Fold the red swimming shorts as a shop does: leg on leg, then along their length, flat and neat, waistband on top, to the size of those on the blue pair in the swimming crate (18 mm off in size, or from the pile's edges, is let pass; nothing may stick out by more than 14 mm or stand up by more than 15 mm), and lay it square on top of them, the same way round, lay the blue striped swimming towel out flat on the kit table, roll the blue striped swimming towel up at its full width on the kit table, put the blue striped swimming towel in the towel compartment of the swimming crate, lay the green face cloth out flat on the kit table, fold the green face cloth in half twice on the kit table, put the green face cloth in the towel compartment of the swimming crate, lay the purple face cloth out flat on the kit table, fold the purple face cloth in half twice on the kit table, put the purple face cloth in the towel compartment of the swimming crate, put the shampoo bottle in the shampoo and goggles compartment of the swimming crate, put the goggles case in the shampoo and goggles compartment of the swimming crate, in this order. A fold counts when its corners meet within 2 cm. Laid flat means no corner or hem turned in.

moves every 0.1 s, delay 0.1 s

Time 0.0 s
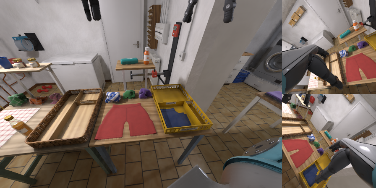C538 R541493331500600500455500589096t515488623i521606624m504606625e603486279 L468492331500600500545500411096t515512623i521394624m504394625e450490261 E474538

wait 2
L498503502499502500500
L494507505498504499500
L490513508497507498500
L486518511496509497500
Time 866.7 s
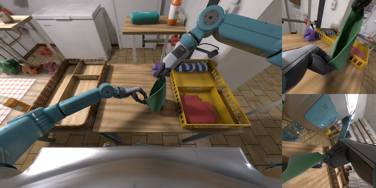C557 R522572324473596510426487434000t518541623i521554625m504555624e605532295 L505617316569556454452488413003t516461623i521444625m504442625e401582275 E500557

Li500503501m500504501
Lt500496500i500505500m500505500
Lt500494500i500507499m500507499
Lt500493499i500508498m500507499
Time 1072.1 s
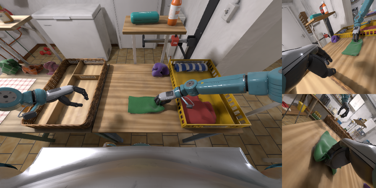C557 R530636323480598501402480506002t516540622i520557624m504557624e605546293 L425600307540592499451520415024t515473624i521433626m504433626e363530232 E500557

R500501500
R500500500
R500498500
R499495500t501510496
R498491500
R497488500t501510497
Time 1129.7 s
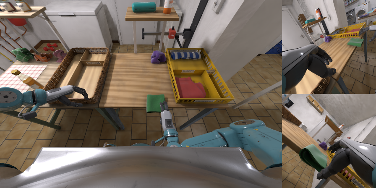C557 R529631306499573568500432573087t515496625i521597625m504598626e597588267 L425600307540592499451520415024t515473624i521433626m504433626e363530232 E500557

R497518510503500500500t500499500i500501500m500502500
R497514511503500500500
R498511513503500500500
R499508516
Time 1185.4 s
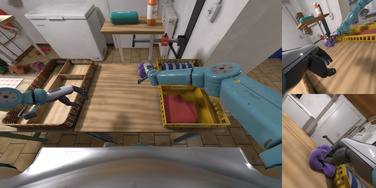C557 R507624384494590544487456589000t514544624i521551626m504550625e567556305 L425600307540592499451520415024t515473624i521433626m504433626e363530232 E500557

Rt503512496
Ri499492497
Rt503514495i499490496m500496498
hold
Rt502511495i499491496
Rt502510497i498492497m501497499
Rt503510496i498491497
Rt503512495i498490496m501496498
Rt502508497i499493497m500497498
hold
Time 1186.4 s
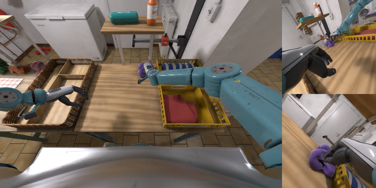C557 R507624384494590544487456589000t514545624i521551626m505550625e567556305 L425600307540592499451520415024t515473624i521433626m504433626e363530232 E500557

Rt503512495i500491496m500496498
Rt503514495i499489496m500495498
Rt503515495
Rt503513495
Rt503507498i500494498m501498499
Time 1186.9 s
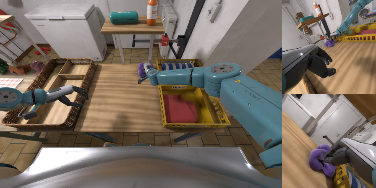C557 R507624384494590544487456589000t513545624i521551626m504550625e567556305 L425600307540592499451520415024t515473624i521433626m504433626e363530232 E500557

Rt502505498i500495498
Rt502505498
Rt502507498i499494498
Rt503512496i499491497m500496498
Rt502511496
Rt502506498i500494498m500498499
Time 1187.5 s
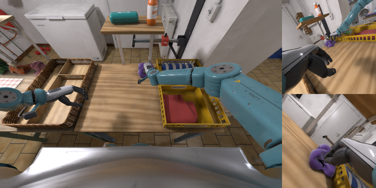C557 R507624384494590544487456589000t514544624i521551626m504550625e567556305 L425600307540592499451520415024t515473624i521433626m504433626e363530232 E500557

Rt502505498i500496498
Rt502506498i499495498
Rt502505498i499496498
Ri499498499m500499499
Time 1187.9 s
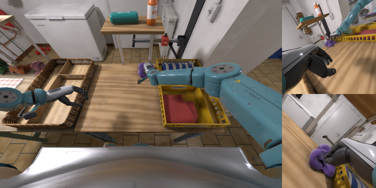C557 R507624384494590544487456589000t513542624i521549625m504550625e567556305 L425600307540592499451520415024t515473624i521433626m504433626e363530232 E500557

Rt502507498i500497499m500498499
Rt503510497i499496498
Rm500498499
Rt502508498i499497499
Rt503509497i500496498
hold
Rt503508497i500496498
Rt502505498i500498499m500499499
Rt502505499m500499500
Rt502507498
hold
Rt502503499i499500500m501500500
hold
Rt502505499
Rt503511497i500495498m500497499
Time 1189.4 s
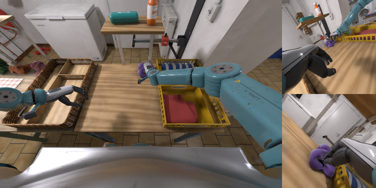C557 R507624384494590544487456589000t513542625i521550625m505550626e567556305 L425600307540592499451520415024t515473624i521433626m504433626e363530232 E500557

hold
R499500501t503508497i500496498m500498498
R496500506499498500500t502502498i500504501m500503499
R494500510498496500500t502501499i500503500m500502499
R493500511497495500500t502493500i500507500m500508500
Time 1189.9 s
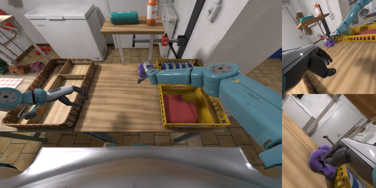C557 R506624385493590543485457589000t513542624i521550625m504551625e566556305 L425600307540592499451520415024t515473624i521433626m504433626e363530232 E500557

R493501510497495499500t502497500i500507501m500503500
R494501509498495499500t502493501i500509500m500507501
R495501508498495500500t500497501i500505500m500502501
R496501507498495500500t500492500i500507499m500507500
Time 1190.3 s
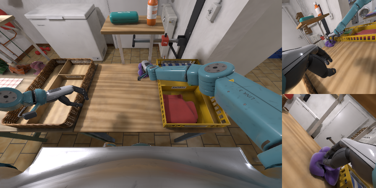C557 R503625389491592539478460589006t515537624i521557626m504558625e561556306 L425600307540592499451520415024t515473624i521433626m504433626e363530232 E500557

R497502507498496500500t500497500i500502500m500502500
R498506506498498499500t500493500i500507500m500507500
R498511504497500499500t500498500i500502500m500502500
R498515504t500493500i500507500m500507500
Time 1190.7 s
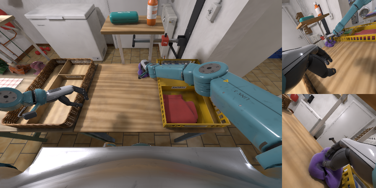C557 R502627392490593534474464590019t515530625i521564625m504564625e555557305 L425600307540592499451520415024t515473624i521433626m504433626e363530232 E500557

R499517504498500500500t500498500i500502500m500502500
R499517503498500499500t500493500i500507500m500507500
R499512502498500499500t500498500i500502500m500502500
R499507500t500493500i500507500m500507500
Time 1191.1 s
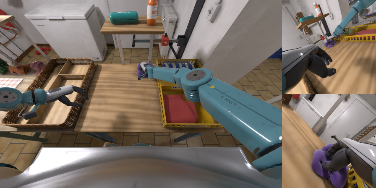C557 R501633393491594532474467591029t515525625i521569625m504569625e548561303 L425600307540592499451520415024t515473624i521433626m504433626e363530232 E500557

R501505499t500498500i500502500m500502500
R501504498t500493500i500508500m500506500e501506497
R501504498t500495500i500503500m500502500e504506497
R502504497t501491500i499506500m500504500e506505499
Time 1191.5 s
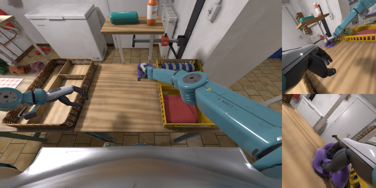C557 R502635393491595531474467591036t515523624i521575625m504574625e545563302 L425600307540592499451520415024t515473624i521433626m504433626e363531232 E500557

R502505497t500498500i499500500m500499500e506504499
R502505497t501504500i500495500m500497500e505504499
R501504497t501511499i500490499m500495499e505504499
Rt501515497i500488498m500494499
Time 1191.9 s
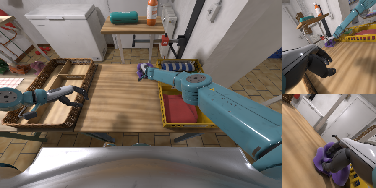C557 R502635392491595531473468591031t515527623i521574625m504573625e548564302 L425600308540592499451520415024t515473624i521433626m504433626e363531232 E500557

R501503500t501514496i500490497m500494498
Rt501510497i500492498m500494499
R500500499i500495499m500495499
Rt500501500i500498500m500497500
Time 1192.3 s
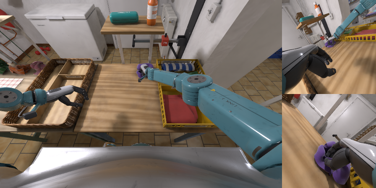C557 R502636391491595531473468591006t517542620i521561623m504566624e549565301 L425600307540592499451520415024t515473624i521433626m504433626e363531232 E500557

Rt499499501
Rt500502500i500497500m500498500
Rt500505499i500496500m500497500
Rt500506498i500495499m500496499
Rt500507498m500496499
Ri500494498
Rm500497500
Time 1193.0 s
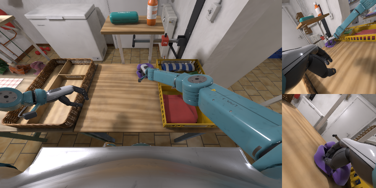C557 R502636391491595531474468591002t517543621i521560623m504562623e549565301 L425600307540592499451520415024t515473624i521433626m504433626e363530232 E500557

Rt500507498m500497500
Ri499493498
Rt500508497m500497499
Rm500496499
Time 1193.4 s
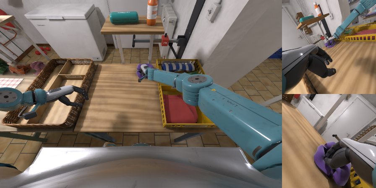C557 R502636391491595531474468591002t517544621i521560624m504561624e549565301 L425600307540592499451520415024t515473624i521433626m504433626e363530232 E500557

Ri500492498
hold
Rt501509497
Ri500492497m500496498
R500498498t501510496
R499491490i499491497
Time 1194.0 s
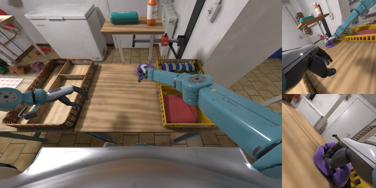C557 R502636391491595531474468591001t516544622i521559624m504560624e549565301 L425600307540592499451520415024t515473624i521433626m504433626e363530232 E500557

R498482484501501501500
R498479481502501501500
R498480482
R497483484501501500500
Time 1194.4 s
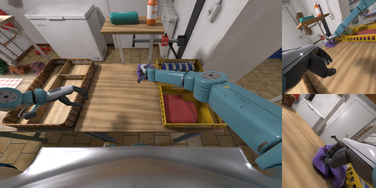C557 R502630386491594533475466591000t516544622i520559624m504559624e561563303 L425600307540592499451520415024t515473624i521433626m504433626e363530232 E500557

R498485486501501500500
R499488488501501500500
R499490491501501501500
R499494494501501501500
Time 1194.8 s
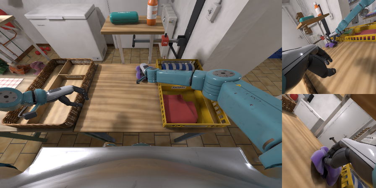C557 R501624380491593535476464590000t516544622i520559625m504559624e568561303 L425600307540592499451520415024t515473624i521433626m504433626e363531232 E500557

R499496496501501500500
hold
hold
hold
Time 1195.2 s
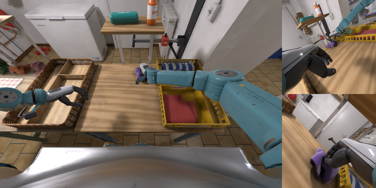C557 R501621378491593536477463590000t516544622i520559625m504559624e570561303 L425600307540592499451520415024t515473624i521433626m504433626e363531232 E500557

hold
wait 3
R499494492
R497487484
R496484481499501500500
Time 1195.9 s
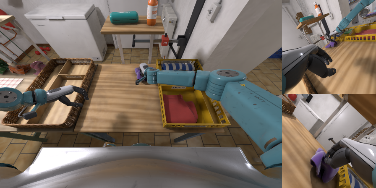C557 R500620375491593536477463590000t516544622i520559625m504559624e571560303 L425600307540592499451520415024t515473624i521433626m504433626e363530232 E500557

R497484481
R497484482499501500500
R497484483499501500500
R497483483499501499500e505490503
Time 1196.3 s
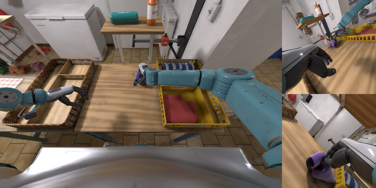C557 R499613368491593535479464591000t516544622i520559624m504559624e575558303 L425600307540592499451520415024t515473624i521433626m504433626e363531232 E500557

R498483483499501499500e504489503
R499483484
R499483484499501500500
R499482484498501500500
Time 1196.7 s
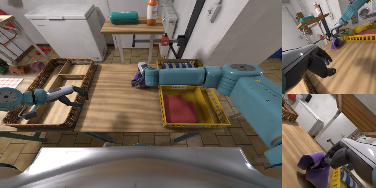C557 R498606361492594534480465591000t516544622i520559624m504559624e577554304 L425600307540592499451520415024t515473624i521433626m504433626e363530232 E500557

R499480484
R500478483499501500500
R500477482499501499500e503487503
R500476483499501499500e501485504
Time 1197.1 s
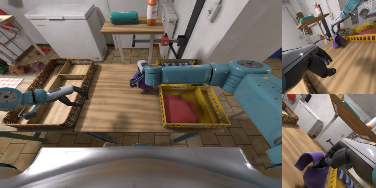C557 R498597353493594533481467592000t516544622i520559624m504559624e579552304 L425600307540592499451520415024t515473624i521433626m504433626e363530232 E500557

R499476483
R499477483499501500500
R500478485
R500481487499501500500
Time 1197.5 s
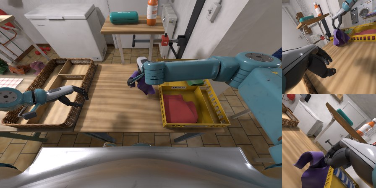C557 R498587346494595532482467593000t516544622i520559624m504559624e580546306 L425600307540592499451520415024t515473624i521433626m504433626e363530232 E500557

R500484489
R499488492499501499500
R499492496499501499500t501510496
R500497498
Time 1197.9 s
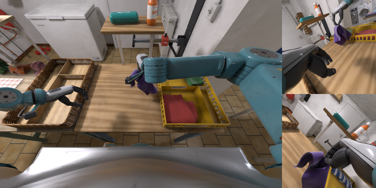C557 R498581342495595531483469593000t516544622i520559624m504559624e579543306 L425600307540592499451520415024t515473624i521433626m504433626e363530232 E500557

hold
R500500500
hold
hold
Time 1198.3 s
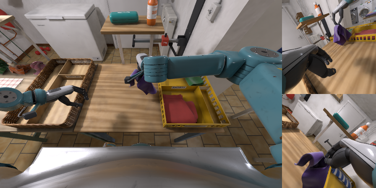C557 R498580341495595530483469594000t516543622i520559624m504559624e579543306 L425600307540592499451520415024t515473624i521433626m504433626e363530232 E500557

hold
hold
hold
B500506500
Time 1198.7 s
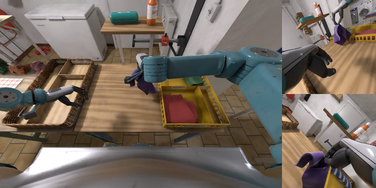C557 R498580341495595530483469594000t516543622i520559624m504559624e579543306 L425600307540592499451520415024t515473624i521433626m504433626e363530232 E500557

B500520500
B500536500
B500547500
B499550500
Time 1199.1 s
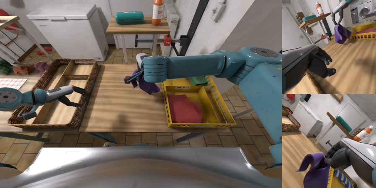C557 R498580341494595530483469594000t516543622i520559624m504559624e581543306 L425600307540592499451520415024t515473624i521433626m504433626e366530232 E500557

B499544499
B500532499
B500515500
hold
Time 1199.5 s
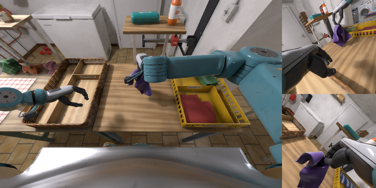C557 R498580341495595531483469594000t516543622i520559624m504559624e581543307 L425600307540592499451520415024t515473624i521433626m504433626e365530232 E500557

hold
hold
hold
R499500500
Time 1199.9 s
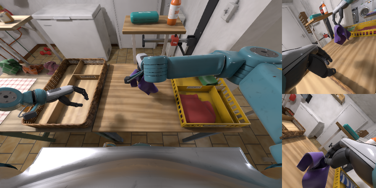C557 R498580341495595531483469594000t516543622i520559624m504559624e579543306 L425600307540592499451520415024t515473624i521433626m504433626e363530232 E500557

hold
hold
hold
hold
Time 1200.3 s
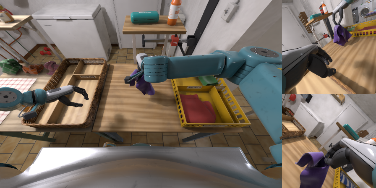C557 R498580341495595530483469594000t516543622i520559624m504559624e579543306 L425600307540592499451520415024t515473624i521433626m504433626e363530232 E500557

hold
hold
hold
hold
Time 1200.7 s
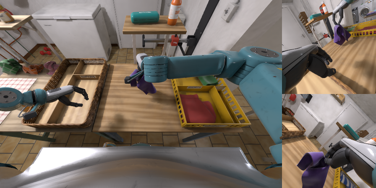C557 R498580341495595530483469594000t516543622i520559624m504559624e579543306 L425600307540592499451520415024t515473624i521433626m504433626e363530232 E500557

hold
hold
hold
hold
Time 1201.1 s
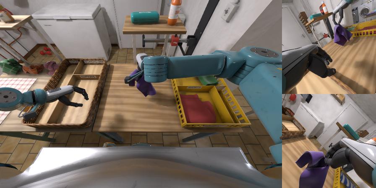C557 R498580341495595530483469594000t516543622i520559624m504559624e579543306 L425600307540592499451520415024t515473624i521433626m504433626e363530232 E500557

hold
hold
hold
hold
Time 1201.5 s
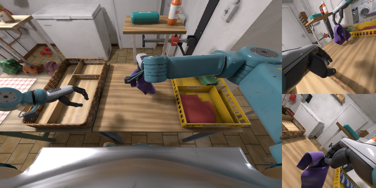C557 R498580341495595530483469594000t516543622i520559624m504559624e579543306 L425600307540592499451520415024t515473624i521433626m504433626e363530232 E500557

hold
hold
hold
hold
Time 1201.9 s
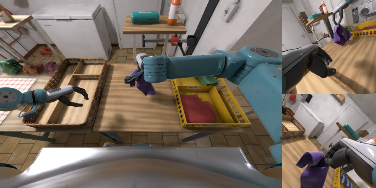C557 R498580341495595530483469594000t516543622i520559624m504559624e579543306 L425600307540592499451520415024t515473624i521433626m504433626e363530232 E500557

hold
hold
hold
hold
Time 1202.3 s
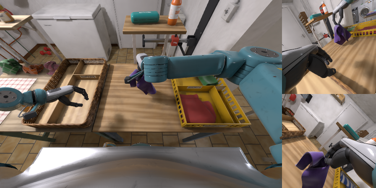C557 R498580341495595530483469594000t516543622i520559624m504559624e579543306 L425600307540592499451520415024t515473624i521433626m504433626e363530232 E500557

hold
hold
hold
hold
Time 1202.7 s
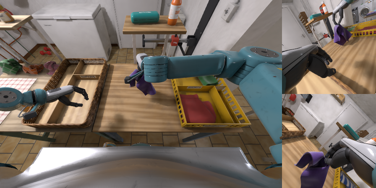C557 R498580341495595530483469594000t516543622i520559624m504559624e579543306 L425600307540592499451520415024t515473624i521433626m504433626e363530232 E500557

hold
hold
hold
hold
